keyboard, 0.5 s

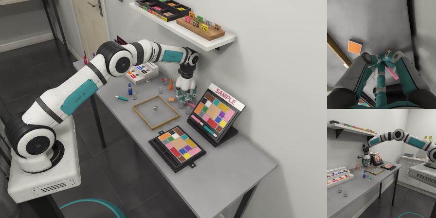R 111 808 968, -4 100 -3, 77 1 -64, 9, tips 0 -8 146, 11 -3 146, 12 11 145, -8 10 148, -9 -2 147. Base. Camera 826, 0 67 74, 100 0 0

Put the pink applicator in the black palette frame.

> a6 r1 w13 e3 x9
